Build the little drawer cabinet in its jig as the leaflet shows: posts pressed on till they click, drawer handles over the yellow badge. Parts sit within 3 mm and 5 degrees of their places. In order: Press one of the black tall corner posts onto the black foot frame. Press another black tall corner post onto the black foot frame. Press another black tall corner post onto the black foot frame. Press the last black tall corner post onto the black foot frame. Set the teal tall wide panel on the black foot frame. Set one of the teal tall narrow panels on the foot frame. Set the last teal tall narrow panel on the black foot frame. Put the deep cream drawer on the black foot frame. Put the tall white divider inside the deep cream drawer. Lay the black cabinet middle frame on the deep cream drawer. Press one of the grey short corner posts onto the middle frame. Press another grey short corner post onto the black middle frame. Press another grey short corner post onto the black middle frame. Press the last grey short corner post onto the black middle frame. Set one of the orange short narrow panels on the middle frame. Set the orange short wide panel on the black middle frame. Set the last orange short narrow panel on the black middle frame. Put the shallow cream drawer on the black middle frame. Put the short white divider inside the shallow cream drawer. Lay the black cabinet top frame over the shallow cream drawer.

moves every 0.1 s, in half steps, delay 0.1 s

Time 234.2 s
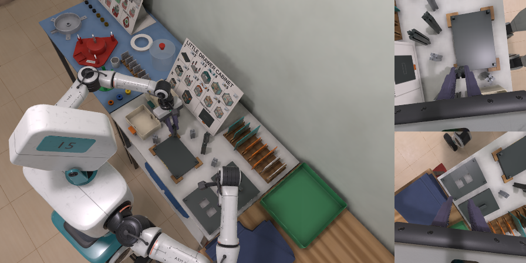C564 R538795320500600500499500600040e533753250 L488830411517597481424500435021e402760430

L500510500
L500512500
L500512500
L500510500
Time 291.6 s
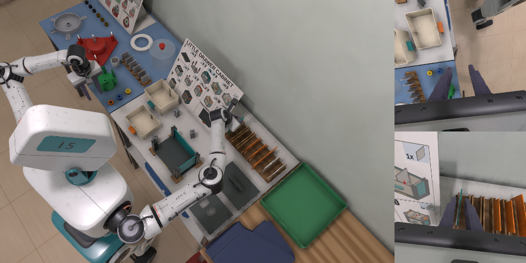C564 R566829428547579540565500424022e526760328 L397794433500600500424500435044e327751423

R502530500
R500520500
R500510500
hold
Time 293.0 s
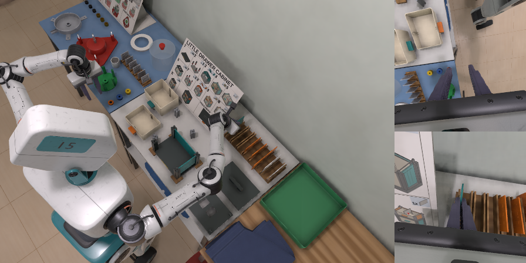C564 R566836428547579540565500424003e526764328 L397794433500600500424500435044e327751423

hold
R500484500
R500466500
R500440498e505462493 Le500500500
R493422495
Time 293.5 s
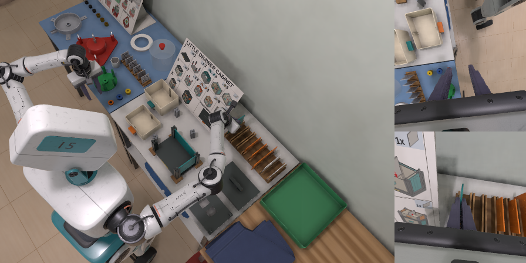C564 R566831428547579540565500424003e526762328 L398794433500600500424500435044e327751423

R476418478
R454428458
R432444438
R414458424
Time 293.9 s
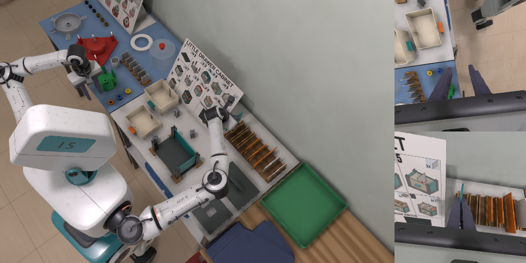C564 R557812419547578541565500424003e531749317 L398795433500600500424500435044e327751423

R400470425e513462452
R393474434e503464472
R386476445498502500500e495470492
R381476457e487470511
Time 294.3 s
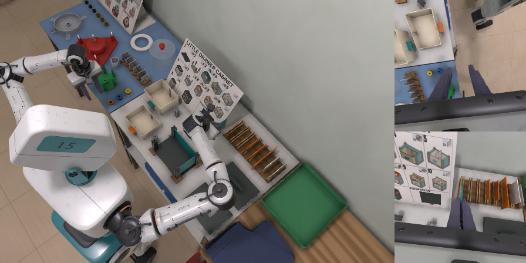C564 R537806405547578541565500424003e533742310 L397794433500600500424500435044e327751423

R377476470e477470532
R373476480e467470549
R373476494e454470567
R374476506e443472576
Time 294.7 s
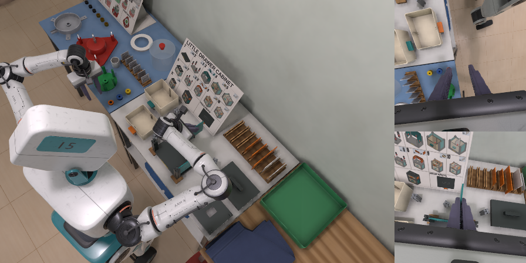C564 R506800399548578540565500424003e526734319 L398794433500600500424500435044e327751423

R377482518e433478581
R388492523e431486575
R412510521
R439528516
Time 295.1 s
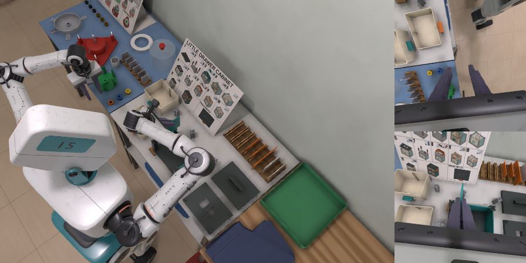C564 R484798403548578540564499424003e514731333 L397795433500600500424500435044e327751423

R469532509
R490528503
R498518500500500502500
R500506500
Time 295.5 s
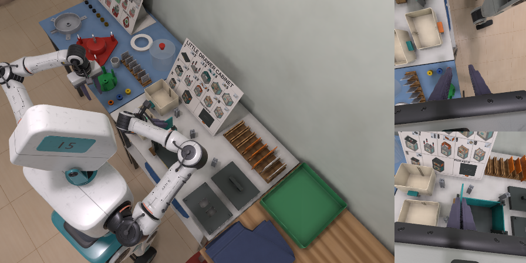C564 R478804405547579540564500424003e509734339 L398794433500600500424500435044e327751423

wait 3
R500500500
R500502498
R500506498
R500510500
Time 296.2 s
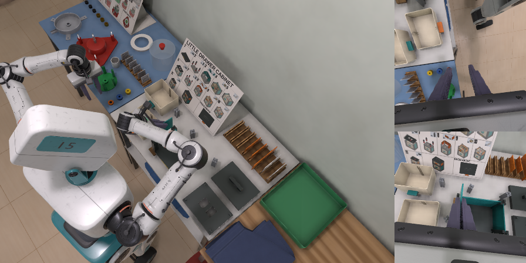C564 R478805404547579540564500423003e509734340 L397794433500600500424500435044e327751423

R500510500
R500510500
R500512500
R500512500
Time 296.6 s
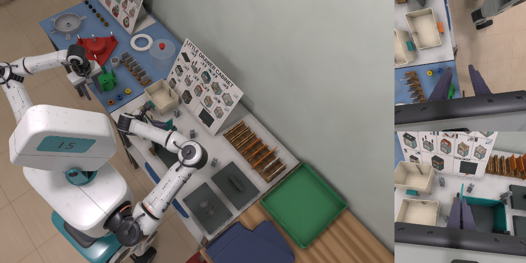C564 R478807404547579540564500423003e509735340 L397794433500600500424500435044e327751423

R500512500
R500510500
R500510500
R500510500
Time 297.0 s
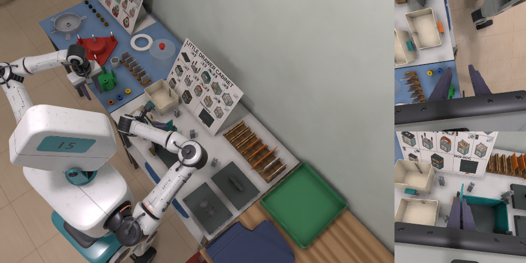C564 R478810404547579540564500423003e509737341 L397794433500600500424500435044e327751423

R500512500
R500512500
R500508500
hold
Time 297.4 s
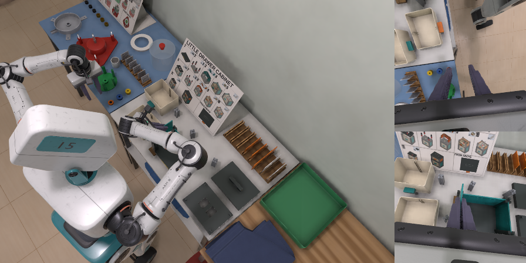C564 R478812405547579540564500423003e509738341 L397794433500600500424500435044e327751423

hold
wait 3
R500506500
R500514500
R500524500
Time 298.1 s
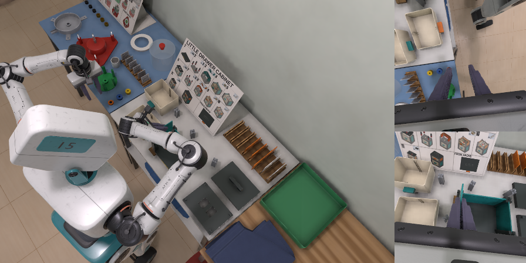C564 R478814405547579540564500423003e509739342 L397794433500600500424500435044e327751423

R500532500
R500540500
R500544500
R500544500
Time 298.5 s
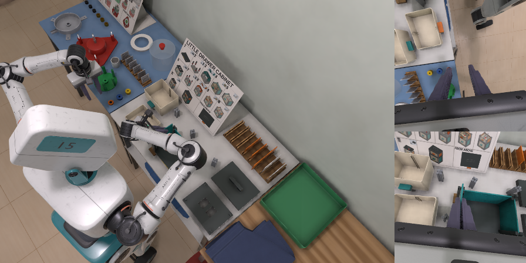C564 R478822405547579540564500423003e508744343 L397794433500600500424500435044e327751423

R500544500e495518509
R500542500
R500536500
R502522500
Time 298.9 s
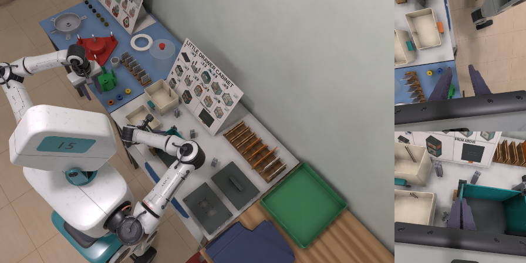C564 R478831405547579540564500423003e507748345 L397794433500600500424500435044e327751423

R500512500
R500508500
hold
R500506500
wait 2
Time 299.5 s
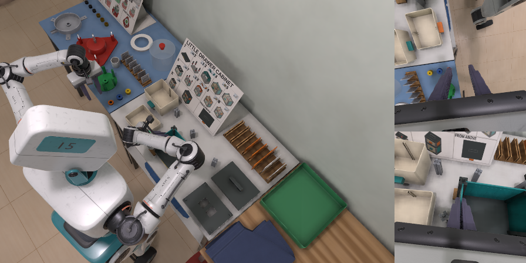C564 R478833405547579540564500423003e507749346 L397794433500600500424500435044e327751423

hold
hold
R500504498500500500529
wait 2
R500500500
R500498500
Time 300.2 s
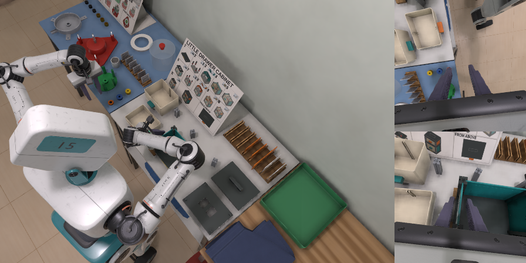C564 R478833404547579540564500423032e507750346 L397795433500600500424500435044e327751423

R500496500
R500486500
R500472500
R500454502500498500500
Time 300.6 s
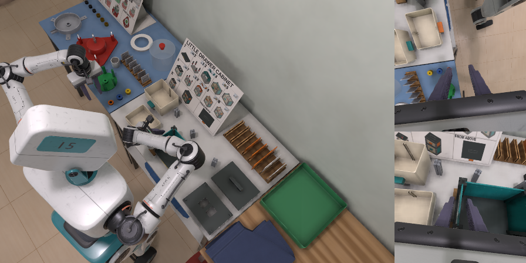C564 R478831404547579540564500423032e507749345 L397794433500600500424500435044e327751423

R499444506500494500500
R494448521498482500500
R490460537496466502500
R485472556496450502500e526482473
